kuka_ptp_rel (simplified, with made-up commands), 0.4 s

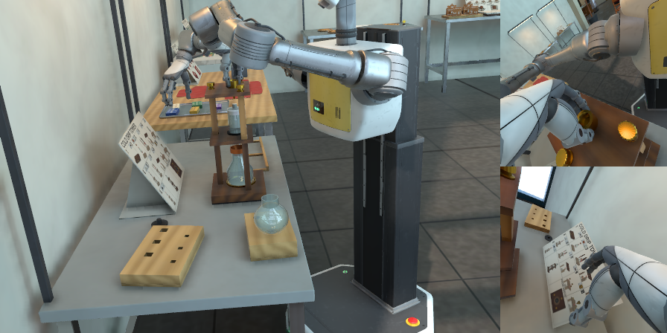R joints -34 87 49 124 99 -66 2, 441 -520 315, 0 0 -100, 92 39 0, 89, tips 10 -1 133, 26 104 135, 7 104 135, -11 44 71. L joints 109 12 -59 92 132 -72 -40, 333 -259 403, -2 1 -100, 83 56 -1, 32, tips 14 -25 134, 26 -73 135, 6 -73 135, -11 -47 60. Torso joints 653. Base. Camera 1035 1279 727, -41 -84 -35, -89 46 -7

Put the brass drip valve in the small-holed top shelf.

R: GRIP(88.9)
L: PTP_REL {A1 0.19, A2 -0.09, A3 0.25, A4 -0.37, A5 0.12, A6 -0.30, A7 0.01}
L: GRIP(36.2)
L: SET_thumb({thumb_x 0.6, thumb_y 14.4, thumb_z 2.1})
L: SET_index({index_x 0.3, index_y -7.4, index_z 1.2})
L: SET_middle({middle_x 0.0, middle_y -7.4, middle_z 1.3})
